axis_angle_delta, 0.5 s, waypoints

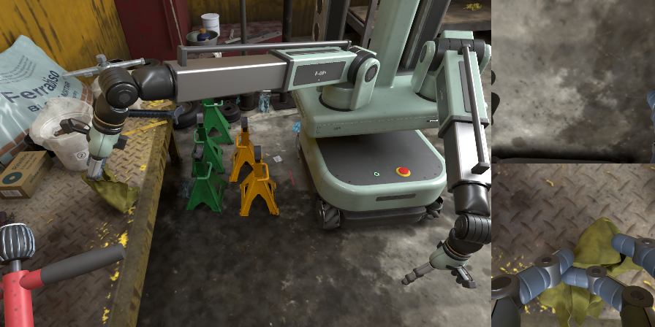R 398 -888 552, 5 -52 -85, -100 -9 0, 9, tips 0 -8 145, 12 40 147, -12 -3 136. L 566 -18 196, 0 0 -100, 0 -100 0, 126, tips 0 75 145, 12 -74 147, -12 -74 147. Camera 916 -546 1024, -73 3 -68, 8 100 -4

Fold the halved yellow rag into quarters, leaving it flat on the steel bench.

right position: -1.0 2.0 2.8; rotation: -0.12 -0.07 -0.99 22.2; gripper: 0.0; thumb: 0.0 0.9 -0.4; index: 0.0 0.0 0.0; middle: 0.0 -0.6 -0.3
left position: 0.0 0.0 0.0; rotation: -0.99 0.02 0.11 0.1
